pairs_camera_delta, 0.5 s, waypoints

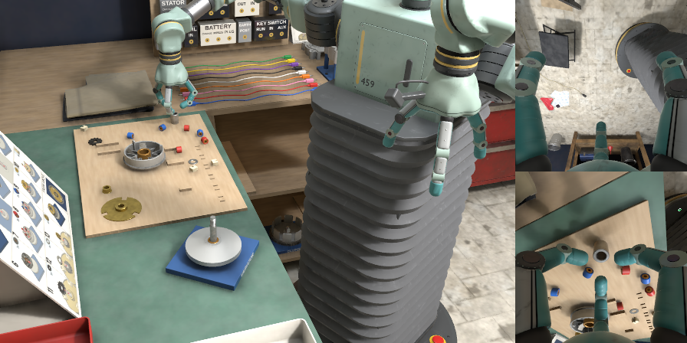R -244 -180 1685, -1 84 54, 81 32 -48, 37, tips 0 -26 132, 23 13 132, -23 13 133. L 276 -21 905, -2 84 54, -73 -38 57, 142, tips 0 82 147, 71 -41 147, -71 -41 147. Base. Camera 1601, 2 -84 -54

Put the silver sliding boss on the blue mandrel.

R: position x=+0 y=+24 z=+18 rotation rx=+0.3 ry=-0.6 rz=+0.2 grip=-1 thumb thumb_x=+0 thumb_y=+0 thumb_z=+0 index index_x=-1 index_y=+0 index_z=+0 middle middle_x=+0 middle_y=+0 middle_z=+0 | L: position x=+0 y=+0 z=+0 rotation rx=+0.0 ry=+0.0 rz=+0.1 | base forward=+0 left=+0 turn_left=+0.0
